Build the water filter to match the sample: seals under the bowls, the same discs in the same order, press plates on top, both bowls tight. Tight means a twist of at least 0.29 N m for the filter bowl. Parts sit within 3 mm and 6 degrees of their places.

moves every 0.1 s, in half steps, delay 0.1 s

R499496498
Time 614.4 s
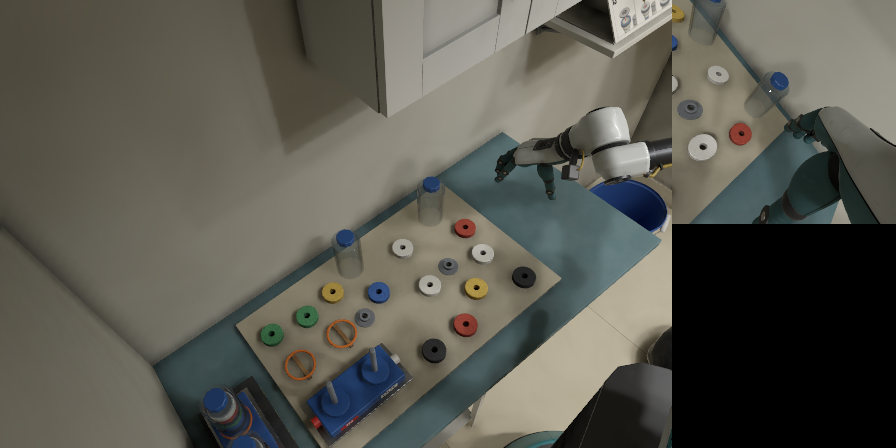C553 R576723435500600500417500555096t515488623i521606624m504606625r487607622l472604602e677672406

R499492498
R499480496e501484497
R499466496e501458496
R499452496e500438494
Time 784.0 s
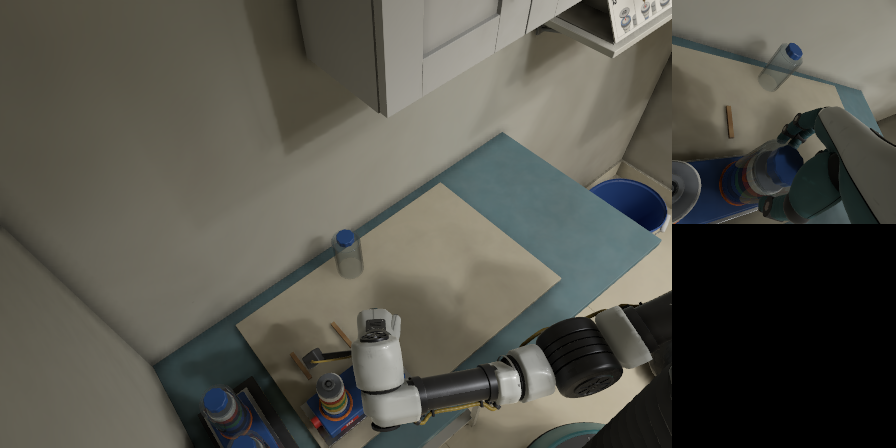C553 R489732350500600500505500600060t516508625i524583626m506583625r490542556l478542551e569696326

hold
hold
hold
Rt500509500i500496500m500496500
R504496499501496502500t499500500i499500500m500500501
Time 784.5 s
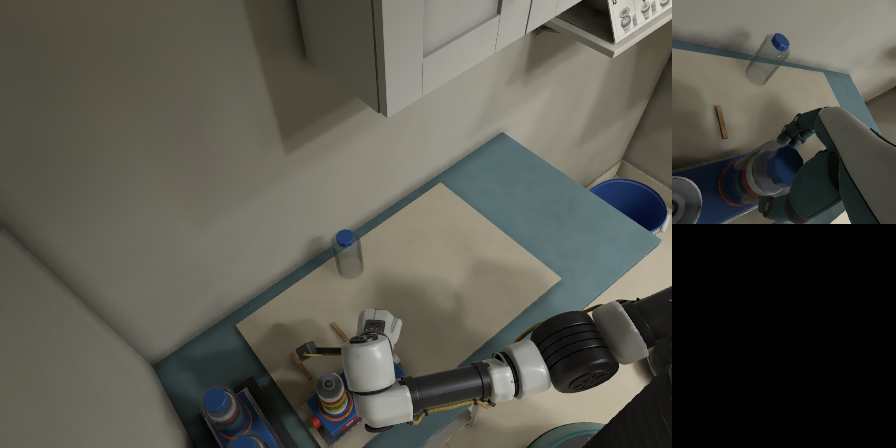C553 R489732350500600500513500599060t516508625i524583626m506583625r490542556l478542551e566691326

R504496499501490502500t500498500i500502500m500502500
R504498499500478500500t500496500i500504500m500504500
R504498499500452500500t499492500i500511500m500511499r500499502l500499501
R503498497500428500500t499491500r500497503l501498505
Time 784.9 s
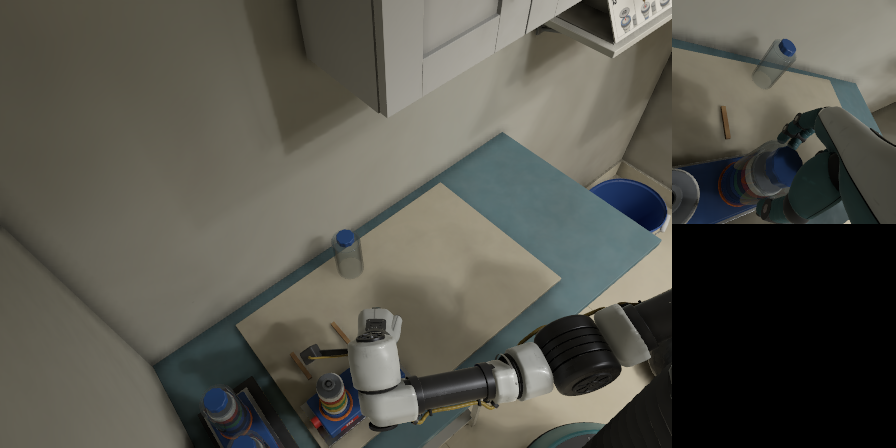C553 R489732350500600500501500600068t516504625i524586626m506586626r490542556l478542551e568694326

R503498497500412500500t499496500i500506500r500499506l500499503
R501496497500402500500t500501500m500502500l501498506
R502496499501396502500r500499503
R502496499501394502500r500500502
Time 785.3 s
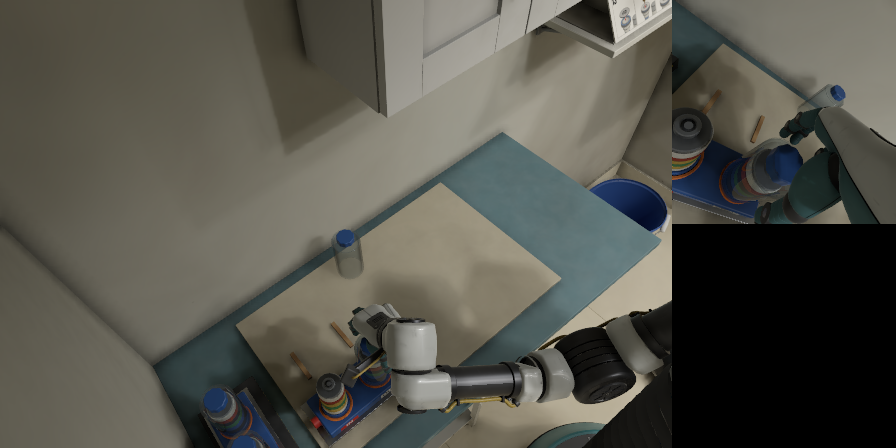C553 R489732350500600499440501580081t515499625i524594626m506595625r490540562l479540556e578709327

R502496499500396500500r500500502l500500502
R500496500500394500500r500500502
R501498497500396500500r500500502
R501496496500396500500r500500502
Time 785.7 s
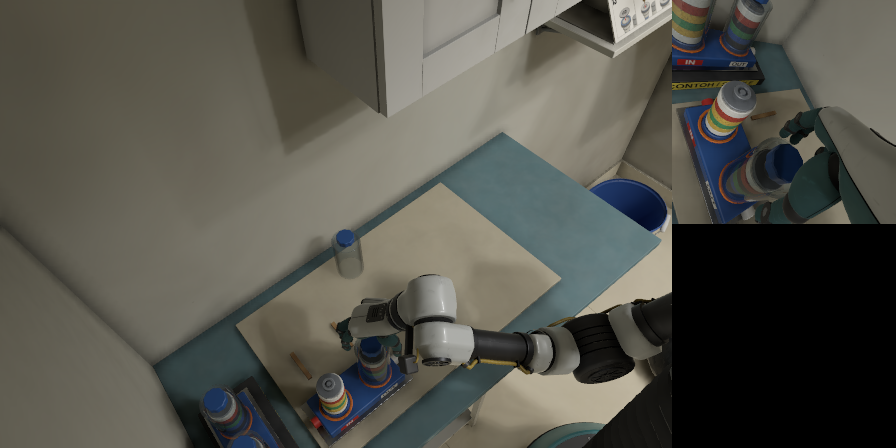C553 R489732350500600500401500516080t515499625i524594626m506595625r490540565l478539559e584717338

R501496497498396501500
R501496497498396501500
R503496497497396499500
R503496497497396499500
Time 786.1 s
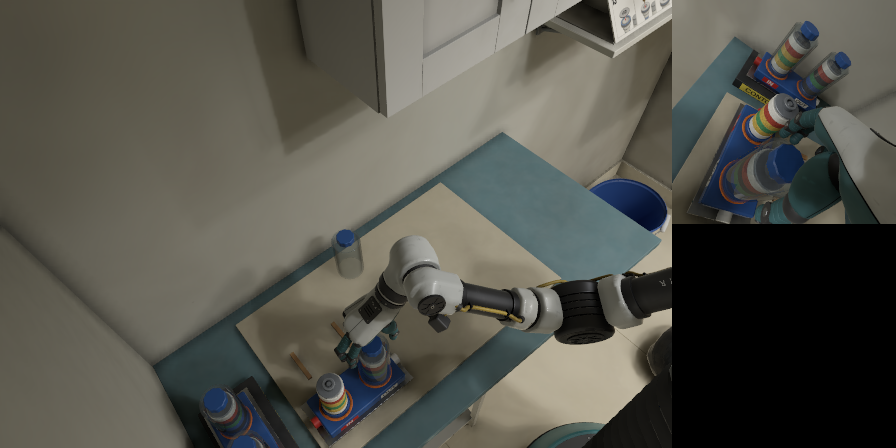C553 R488732350500600501417500444080t515499625i524594626m506595625r490540566l479539559e581714353

R501494497497404499500
R503494497497418499500
R504494499500428500500
R504496499500448500500
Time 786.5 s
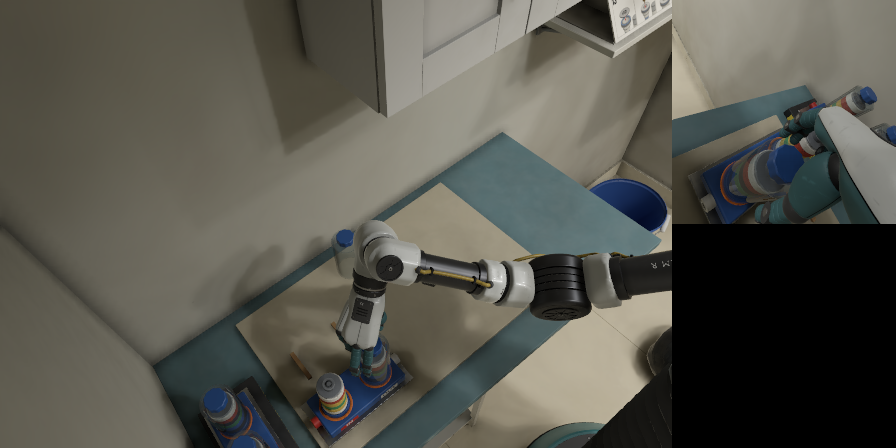C553 R488732350500600500469500405080t515499625i524594626m506595625r490540566l479539559e570700358

R503494497500474500500
hold
hold
R504496499500500500500
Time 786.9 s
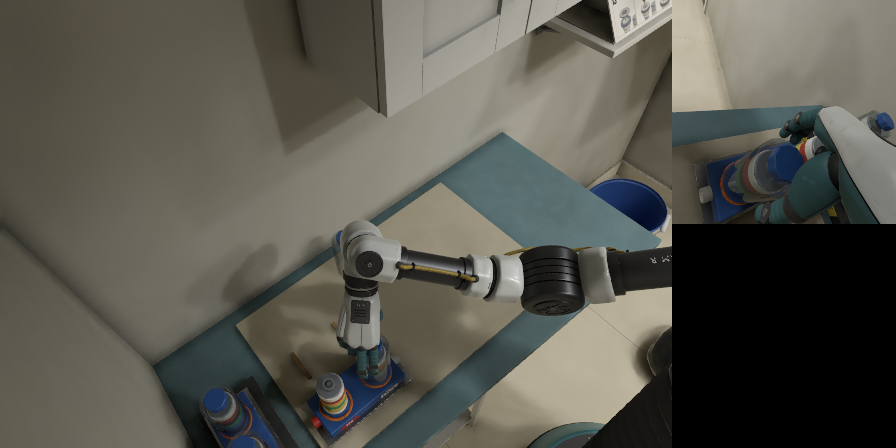C553 R488732350500600500486500401080t515499625i524594626m506595625r490540566l479539559e565691357

hold
hold
Rt500504500i500496500m500494500
R503496497500504500500t500510500i500490500m500488500
R503496497500510500500t500510500i500490500m500488500
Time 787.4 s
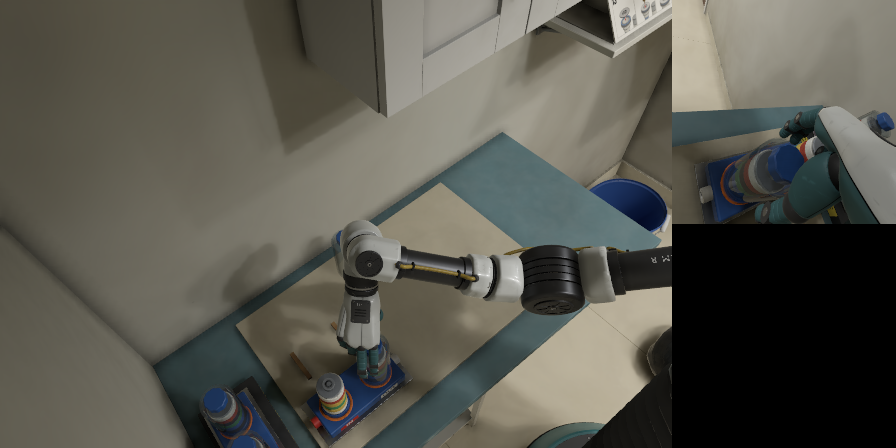C553 R488732350500600500486500401078t515500625i524593626m506594625r490540566l479539559e565691357

R504496499500520500500t500510500i500490500m500488500
R504498501500542500500t499500500i500495500m500499500
R504498501500564500500t500504500i499499500m500497499r500500499
R504498501500580500500t501512500i499497500m500494499r500500497l501500497
